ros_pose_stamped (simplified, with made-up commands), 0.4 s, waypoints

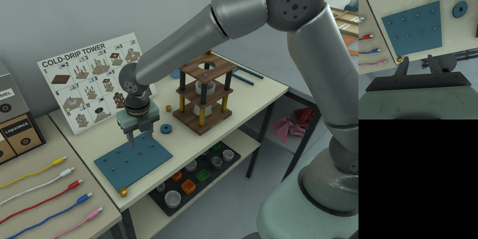R 497 311 152, 7 0 -100, -12 -99 -1, 51. Base. Camera 30 561 690, 57 -49 -66, -65 -76 1
pose: {position: {x: 0.4970, y: 0.3114, z: 0.1525}, orientation: {x: -0.998, y: 0.060, z: -0.033, w: 0.001}}
gripper: {position: 0.0505}
base: {forward: 0.0000, left: 0.0000, turn_left: 0.000}

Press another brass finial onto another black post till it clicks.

pose: {position: {x: 0.4575, y: 0.4193, z: 0.0612}, orientation: {x: -0.996, y: 0.086, z: 0.001, w: 0.000}}
base: {forward: 0.0000, left: 0.0001, turn_left: 0.000}
